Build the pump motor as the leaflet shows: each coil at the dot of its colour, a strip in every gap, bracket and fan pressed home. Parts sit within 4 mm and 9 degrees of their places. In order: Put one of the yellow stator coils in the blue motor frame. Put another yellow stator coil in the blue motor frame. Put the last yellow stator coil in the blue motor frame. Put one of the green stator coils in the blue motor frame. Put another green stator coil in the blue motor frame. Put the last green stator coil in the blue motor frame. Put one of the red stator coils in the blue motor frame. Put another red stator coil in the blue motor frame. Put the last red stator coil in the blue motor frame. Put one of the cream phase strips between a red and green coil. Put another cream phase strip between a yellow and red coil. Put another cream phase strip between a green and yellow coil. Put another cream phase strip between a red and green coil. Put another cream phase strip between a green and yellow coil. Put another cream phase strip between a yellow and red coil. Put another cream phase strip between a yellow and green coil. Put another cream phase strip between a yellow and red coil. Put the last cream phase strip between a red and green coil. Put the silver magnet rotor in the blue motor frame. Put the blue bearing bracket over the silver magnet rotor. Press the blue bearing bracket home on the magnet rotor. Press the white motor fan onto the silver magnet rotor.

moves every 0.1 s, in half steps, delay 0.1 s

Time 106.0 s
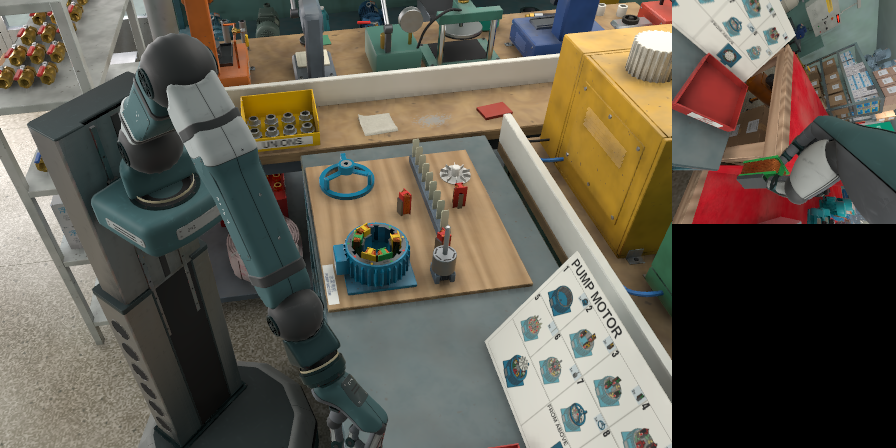C542 R500713354482591463590500457008t515530624i516560625m507545563e447599431

hold
hold
hold
hold
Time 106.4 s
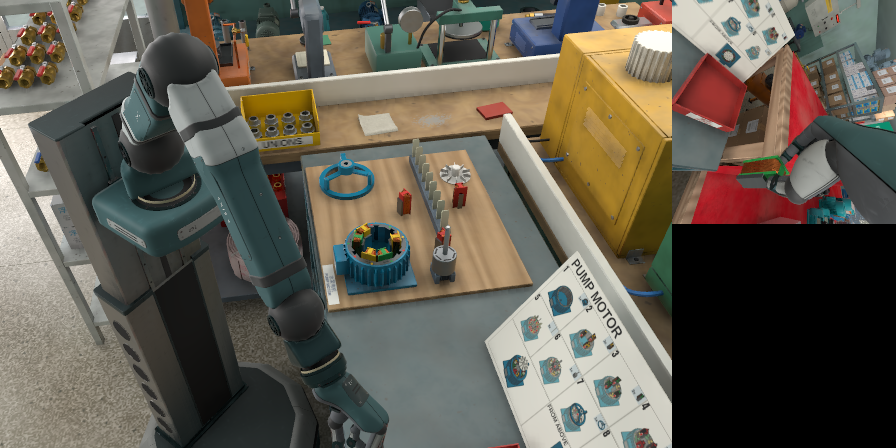C542 R500713354482591463590500457008t515530624i516560625m507545563e447599431

hold
R502500526500496500500 B500500500
R508504556500492500500
R513506587500488500500
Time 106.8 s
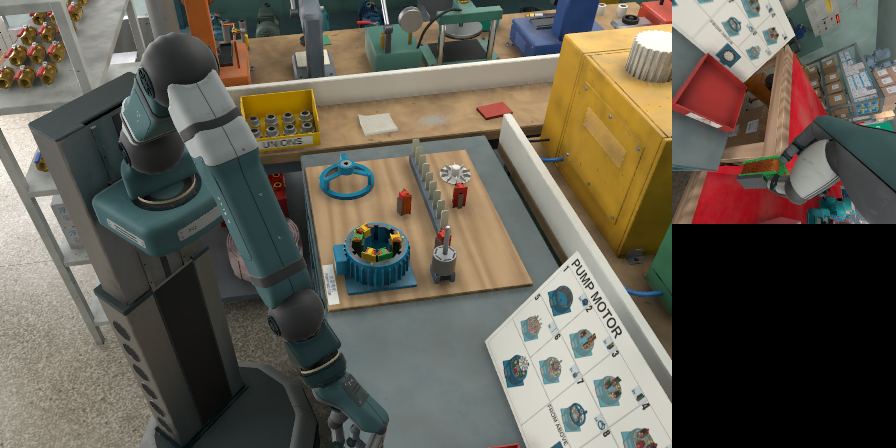C542 R500713356482591463590500457008t515530624i516560625m507545563e447598432

R514508607500486500500
R518508621502482500500
R520510627502480500500
R520512629502478500500
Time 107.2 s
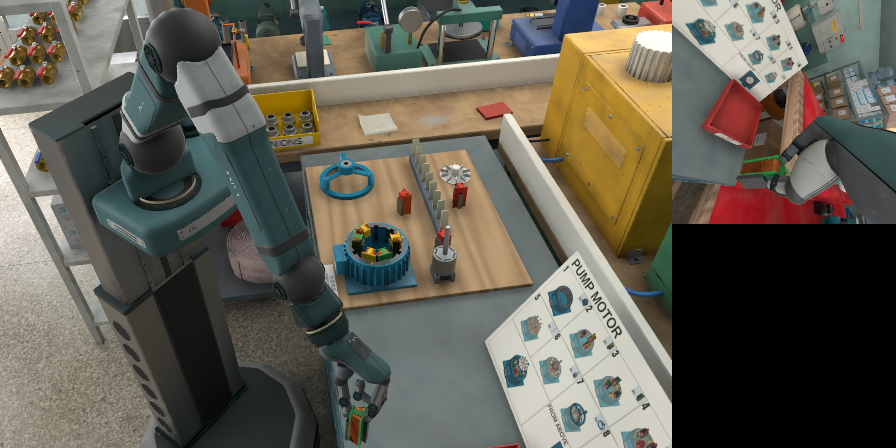C542 R503715377487591461595500467008t515530624i516560625m507545563e448593440

R518512629502478500500
R518510631502476500500
R520510631502474502500
R520512631502472502500
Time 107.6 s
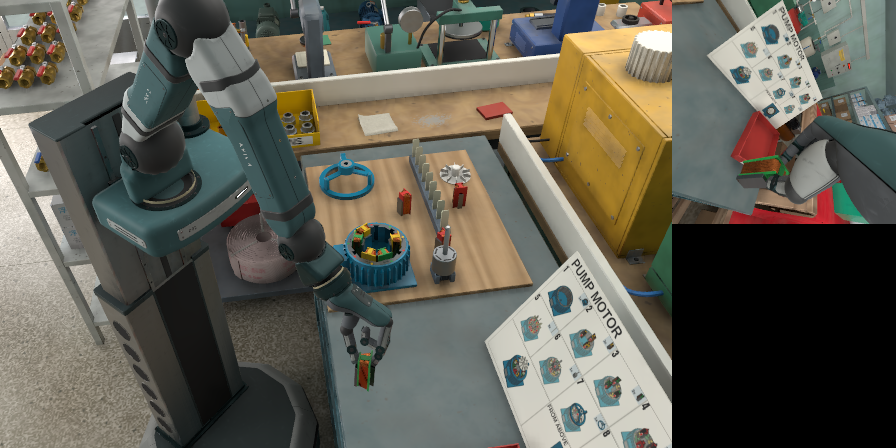C542 R507717404493591460599500484008t515530624i516560625m507545563e450589450

R520512631502472500500
R520510631502470500500
R521510633502468500500
R521512633502468500500
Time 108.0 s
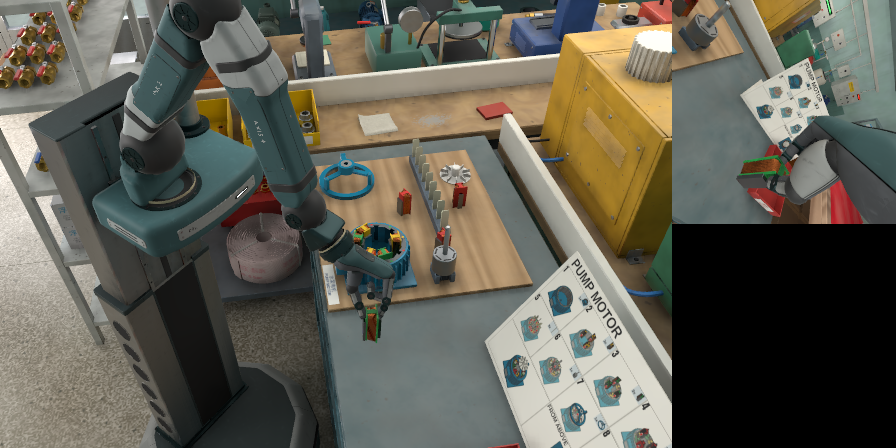C542 R511720430501592460600501505008t515530624i516560625m507545563e453588460

R521512635502466500500
R519512635502466502500
R519512635502466502500
R519510635502466500500
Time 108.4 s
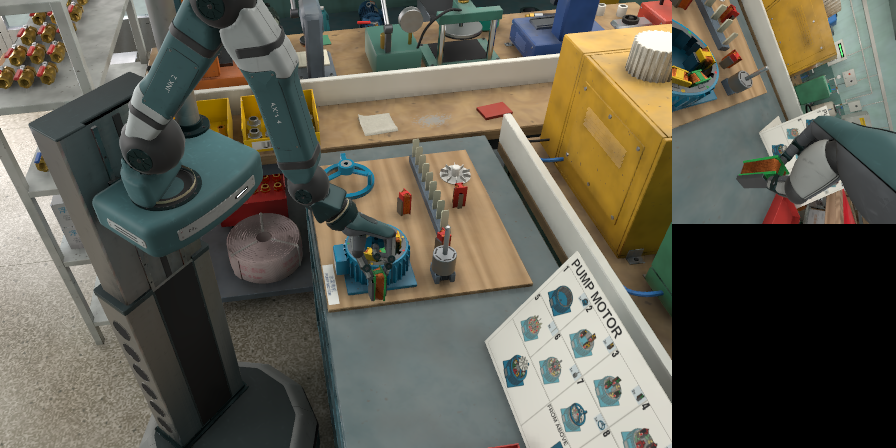C542 R515723457511592462596501529008t515530624i516560625m507545563e458588470

R519510635502466500500
R517512637502466500500
R517512637502466500500
R517512633502468500500
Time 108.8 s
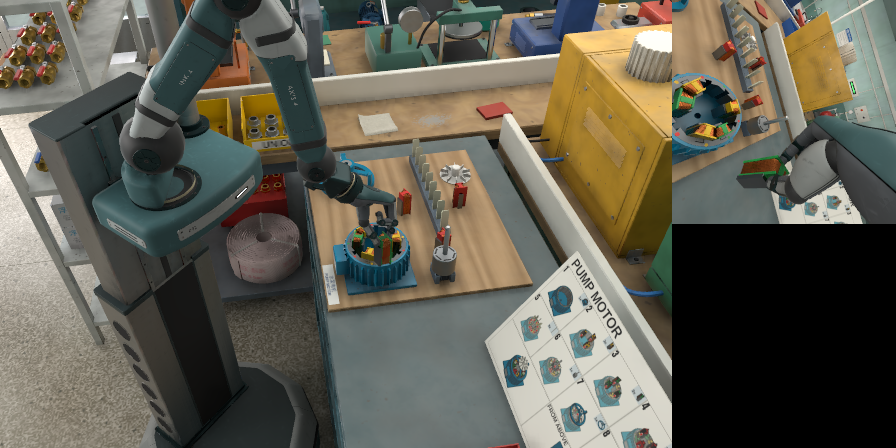C542 R519725484519592466586501552008t515530624i516560625m507545563e462590482

R516514631502470502500
R514522621502474502500
R511530608502478500500
R508538574502486500500
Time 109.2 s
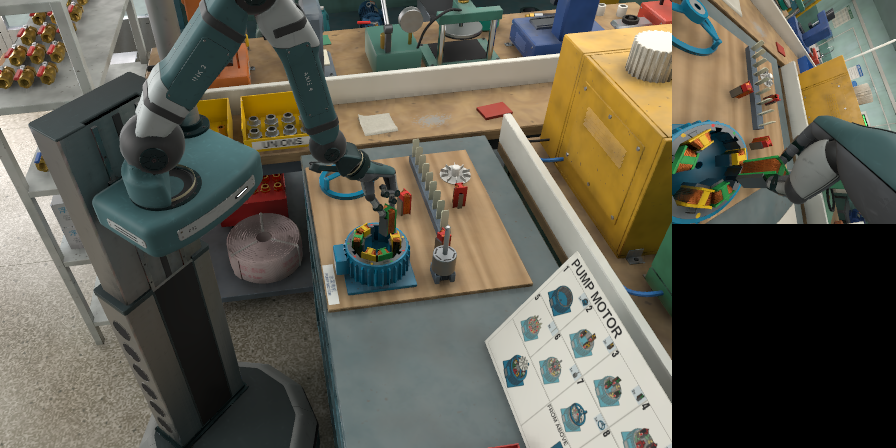C542 R523729510525592471572502569008t515530624i516560625m507545563e465594495

R503538540502492500500
R499524518t505534485
hold
hold
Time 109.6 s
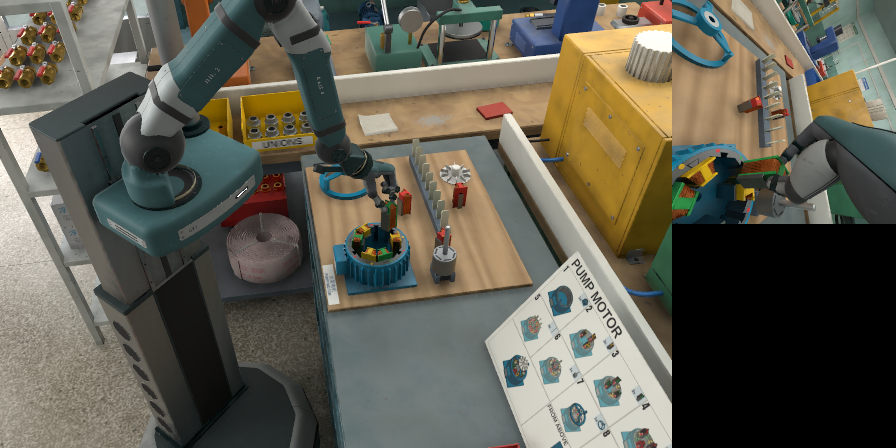C542 R524736520527593474567501574008t515530624i516560625m507545563e470601501

hold
R500510500502500498500
R500520500504502496500
R500526500
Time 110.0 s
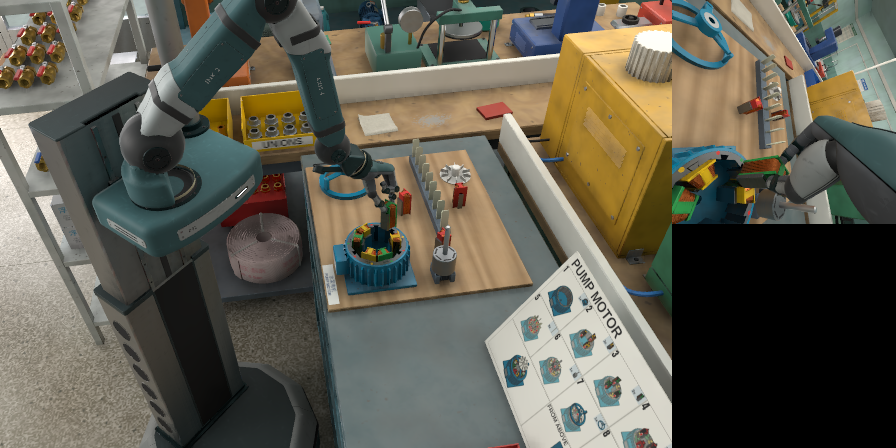C542 R524737520528592474567500574008t515530624i516560625m507545563e471602502

R500526500
R500522500
R498520498
hold
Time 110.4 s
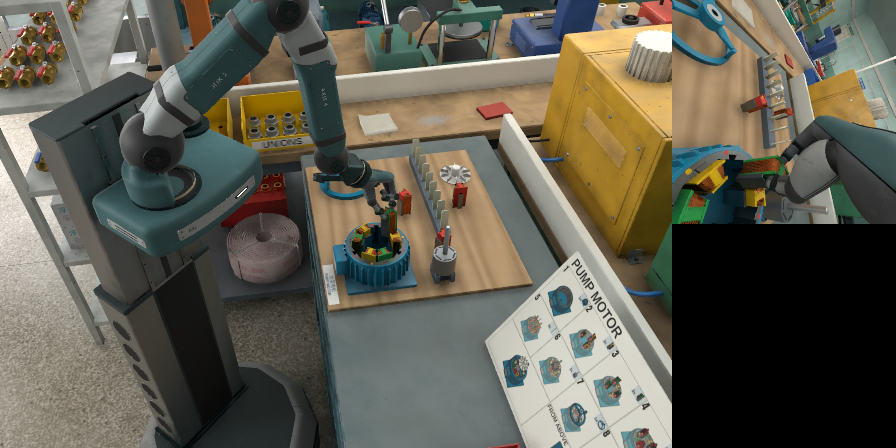C542 R524742520529592475568499573008t515530624i516560625m507545563e475607503

hold
hold
hold
R502524498502502502500
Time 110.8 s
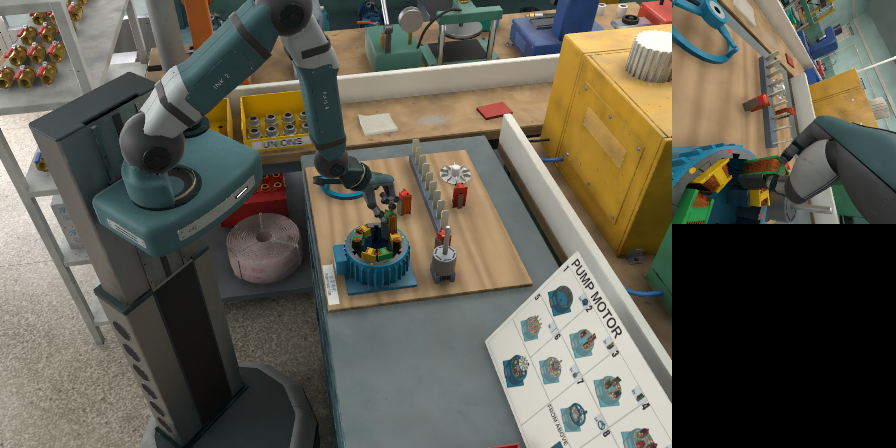C542 R524744520529592475568498573008t515530624i516560625m507545563e475608504

R504546498502506504500
R504550498
R500542498502504502500t504527490i505475489
R500524498t501510497i501491497
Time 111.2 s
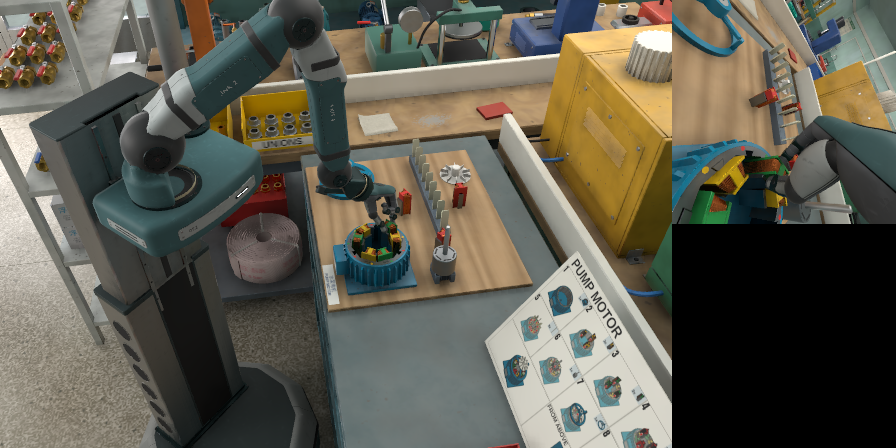C542 R525753520526593475570499571008t515529624i516559625m507545563e480614505

Rt500499500i500501500
Rt500497500i500503500
Rt500496500i500505500
Rt500495500i499509500m500500502
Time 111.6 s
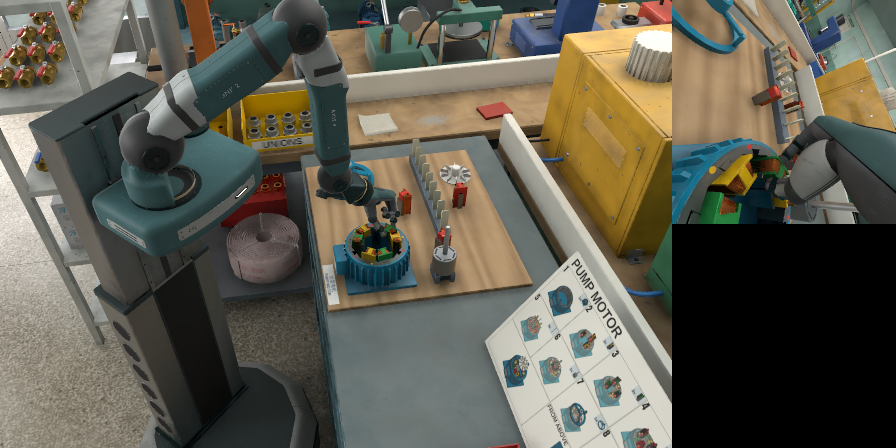C542 R524755519526593476571499571012t515526624i516562625m507545563e482617505

Rt500495500i499507500m499499507
R498500500t500499500i500504500m499500506
Rt500501500m500501505
Rt500502500m500501503
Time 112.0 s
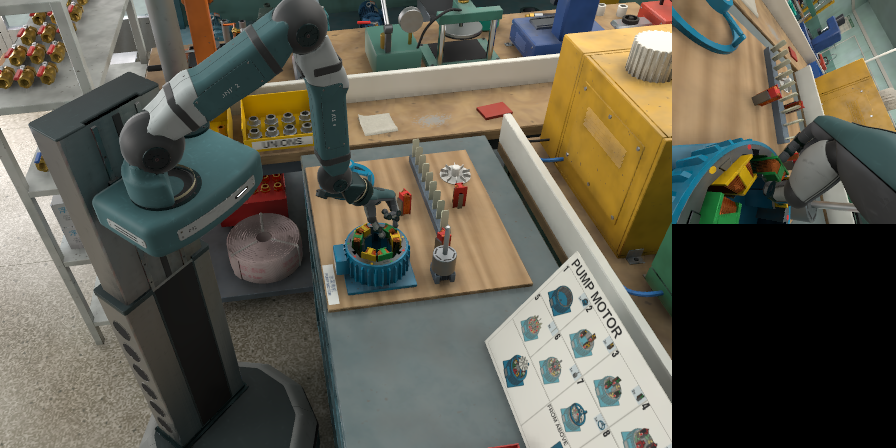C542 R524755519526593476571499571020t515522624i515570625m506544569e481617505

hold
Rm500500502
Rm500500502
R500496500
R500478500
R502462504m500499501
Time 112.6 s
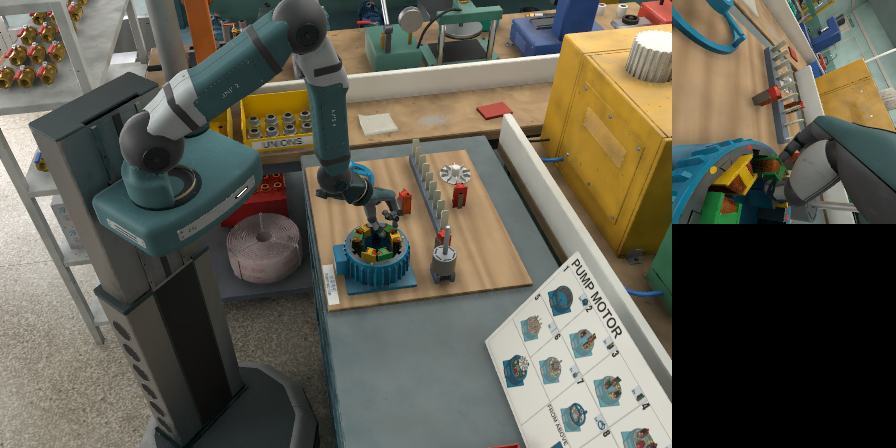C542 R524755519526593476571499571018t515524624i515570625m506545573e481617505

R506462520504502504500
R515474541509506507500t500497500i500502500m500499501
R527492566515510511500
R533510588519514515500t500498500
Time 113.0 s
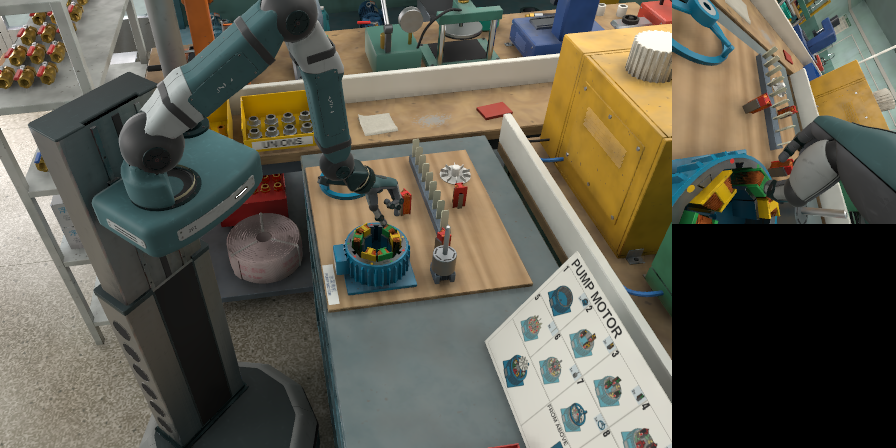C542 R526748524523595478572498569019t515523624i515570625m506544574e477611506

R536520599521516516500
R536522603521516516500
R534522600519516517500
R529520588517516515500
